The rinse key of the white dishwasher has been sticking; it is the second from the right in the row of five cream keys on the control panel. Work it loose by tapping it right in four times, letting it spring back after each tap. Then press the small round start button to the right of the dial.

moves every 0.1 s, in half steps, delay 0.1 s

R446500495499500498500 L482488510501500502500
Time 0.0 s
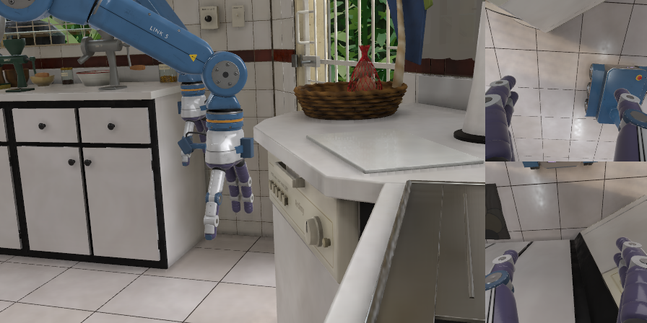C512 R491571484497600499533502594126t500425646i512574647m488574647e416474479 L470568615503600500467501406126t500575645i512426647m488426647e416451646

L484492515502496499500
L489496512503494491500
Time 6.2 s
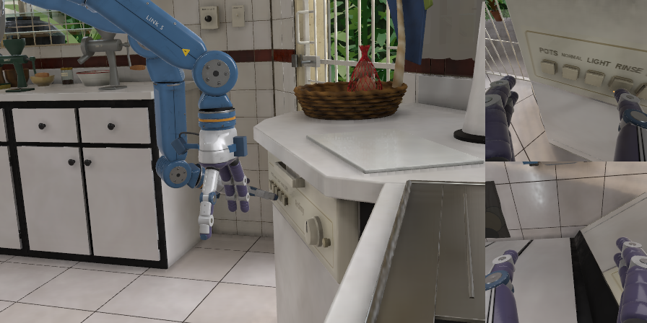C512 R489570484500600499534501594126t500425646i512574647m488574647e417465479 L505594615583536542545500411126t500575646i512426647m488426647e447492582

L510496505
L525496507
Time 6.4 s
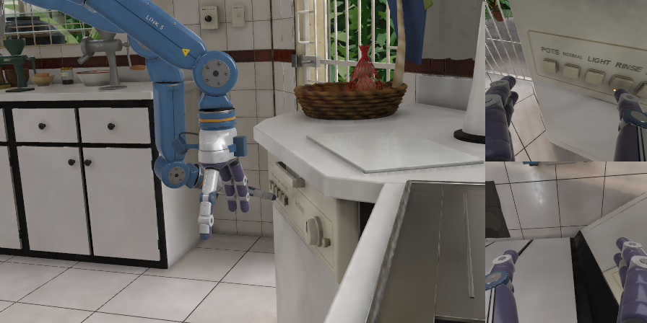C512 R489569484501600499534501594126t500425646i512574647m488574647e417465479 L505594615583536543546500411126t500575646i512426647m488426647e447492582

L521496506
L505496503
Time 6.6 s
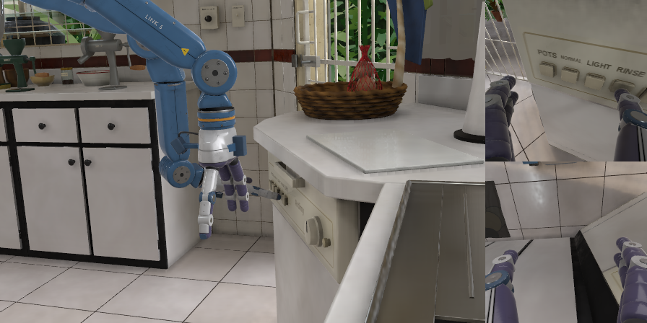C512 R489569484501600499534500594126t500425646i512574647m488574647e417465479 L507594616583536543546500411126t500575645i512426647m488426647e447493582

L483496499
L462496497
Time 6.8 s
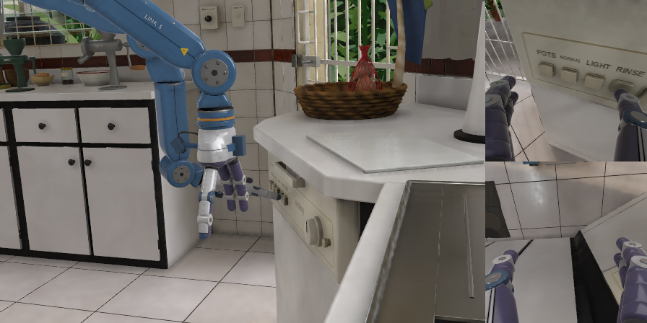C512 R489569484501600499534501594126t500425646i512574647m488574647e417465479 L507594616583536542545500411126t500575646i512426647m488426647e446493582

L468496499
L484496501
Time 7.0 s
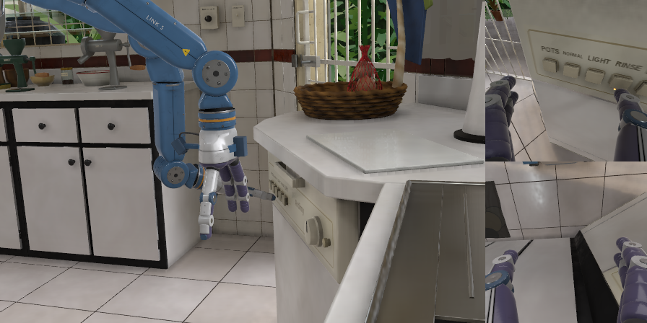C512 R489570484500600499534501594126t500425646i512574647m488574647e417465479 L503594615583536543546500411126t500575646i512426647m488426647e447492582

hold
hold
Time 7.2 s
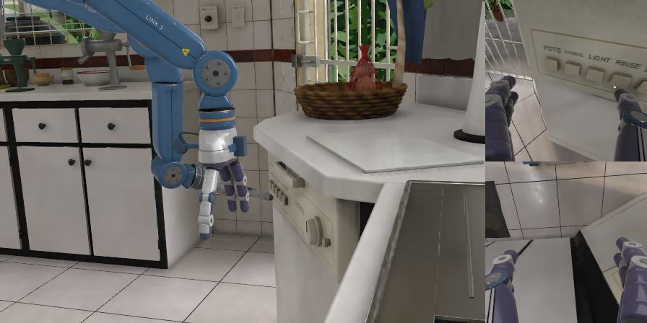C512 R489569484501600499534501594126t500425646i512574647m488574647e417465479 L502594615583536543546500411126t500575646i512426647m488426647e447492581

L492498486492502502500
L487498464484502503500
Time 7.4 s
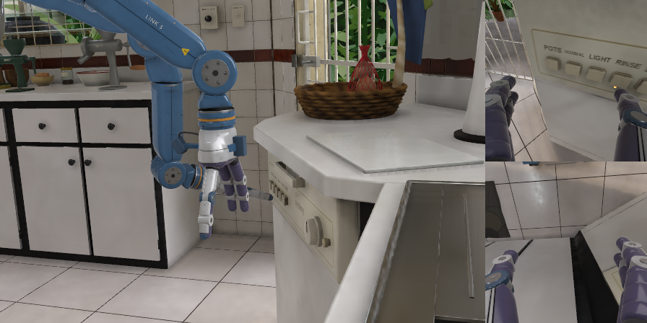C512 R489569484501600499534501594126t500425646i512574647m488574647e417465479 L502594615583536542546499411126t500575646i512426647m488426647e447492581

L485500436476504505500
L487504414473504506500
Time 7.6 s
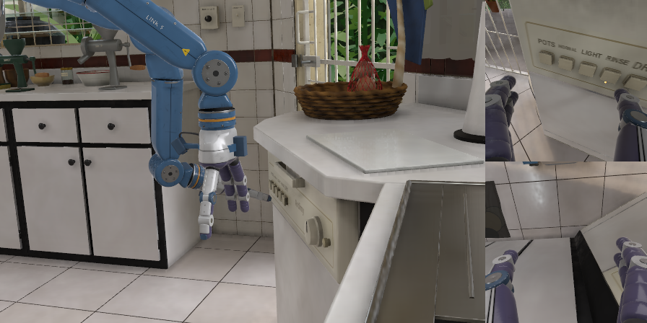C512 R489570484501600499534501594126t500425646i512574647m488574647e417465479 L501594609583540539545493411126t500575646i512426647m488426647e448490580

L491504407472504504500
L494506404474504504500
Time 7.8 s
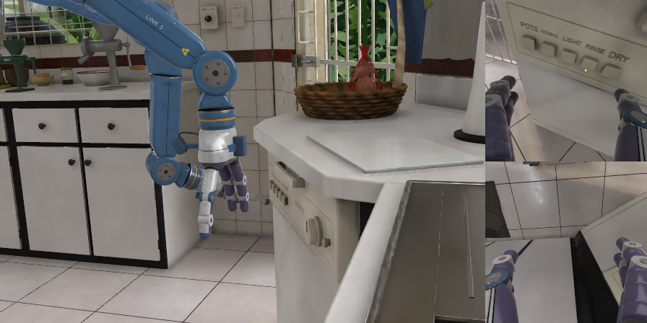C512 R489569484501600499534501594126t500425646i512574647m488574647e417465479 L500595599582546533544485411126t500575646i512426647m488426647e449487576

L500508402476504505500
L502508401478504504500
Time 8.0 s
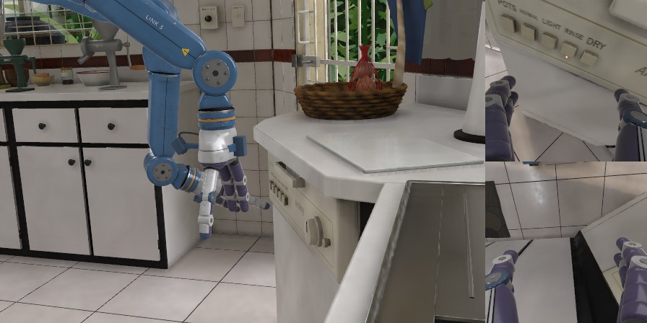C512 R489569484501600499534501594126t500425646i512574647m488574647e417465479 L500596588582550527543477413126t500575646i512426647m488426647e449486570

L505508403478504504500
L506508402480504504500
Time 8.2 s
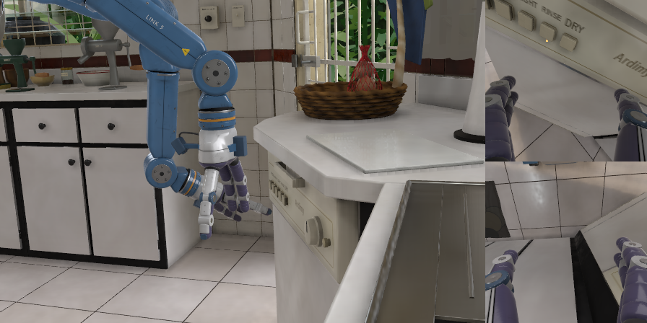C512 R489569484501600499534501594126t500425646i512574647m488574647e417465479 L501598577582553522542470414126t500575646i512426647m488426647e449485564

L508508402480504504500
L508508406480504504500
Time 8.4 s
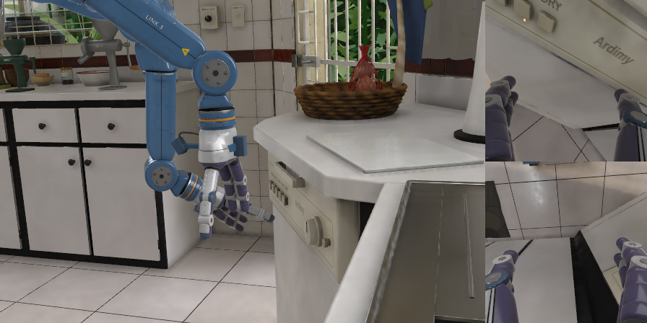C512 R489569484501600499534501594126t500425646i512574647m488574647e417465479 L502599565581556516541465416126t500575646i512426647m488426647e448485558

L510506405478504502500
L512506407478504502500
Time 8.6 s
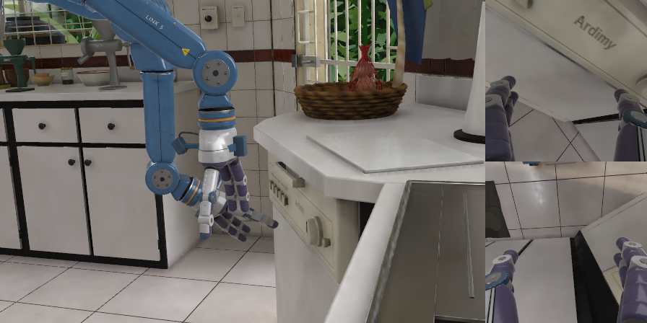C512 R489569484501600499534501594126t500425646i512574647m488574647e417465479 L503600555581558511541459419126t500575646i512426647m488426647e446485553

L514506406478504504500
L514504406478504504500
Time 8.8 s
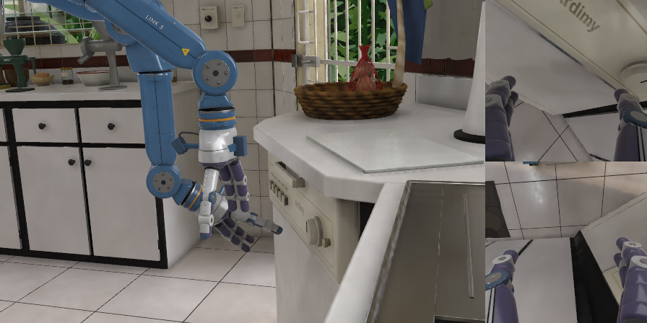C512 R489569484501600499534501594126t500425646i512574647m488574647e417465479 L505601544580559505540452422126t500575646i512426647m488426647e444485549

L515502410478504504500
L518500411476504505500
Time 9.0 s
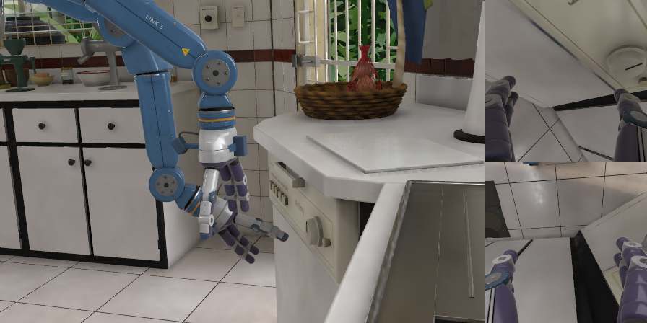C512 R489569484501600499534501594126t500425646i512574647m488574647e417465479 L507602533580561499540447425126t500575646i512426647m488426647e442486545

L516498428478504504500
L511496451484504503500
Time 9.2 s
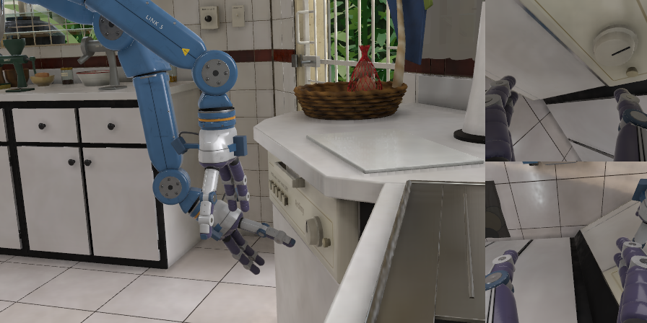C512 R489569484501600499534500594126t500425646i512574647m488574647e417465479 L510603523578562493540441430126t500575646i512426647m488426647e440488543

L502496479492502500500
L496496495
